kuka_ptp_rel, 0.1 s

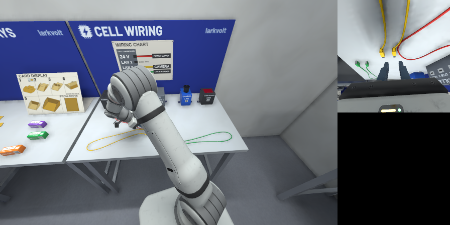R joints -29 37 101 -39 67 138, 549 125 61, 5 -64 -77, 100 9 0, 28. Torso joints 417. Base. Head -16 43. Camera 4 127 654, 70 -21 -68, -28 -96 0

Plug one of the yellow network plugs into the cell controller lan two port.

PTP_REL {A1 0.43, A2 0.69, A3 -0.14, A4 0.02, A5 -0.52, A6 -0.29}
GRIP(22.6)
